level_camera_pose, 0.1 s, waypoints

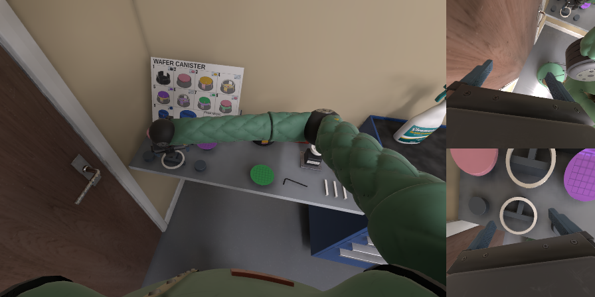R -209 658 498, -9 93 34, 97 1 23, 110. L -452 52 -158, -20 87 46, 98 21 3, 110. Base. Head -2 52. Camera 1593, 0 79 62, 100 0 0
R448664375491593534597501523110 L387513210480587546598521503110 B500500500 E500500

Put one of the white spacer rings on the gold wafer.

R446665374492594534597500524110 L387513210480586546598522503110 E503499
